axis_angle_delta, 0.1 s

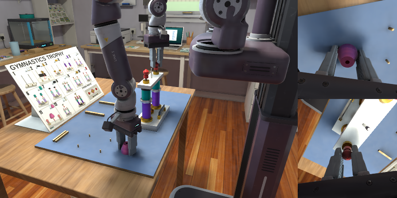R 308 -69 240, 0 0 -100, 71 70 0, 21. L 311 244 23, 0 0 -100, 94 -35 0, 41. Base. Camera 40 790 471, 30 -86 -40, -94 -33 0

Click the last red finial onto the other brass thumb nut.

right position: 0.0 0.0 -0.9; rotation: 0.15 0.98 0.13 0.2; gripper: 0.0
left position: 0.0 0.0 0.0; gripper: 3.1
base: 0.0 0.0 0.0
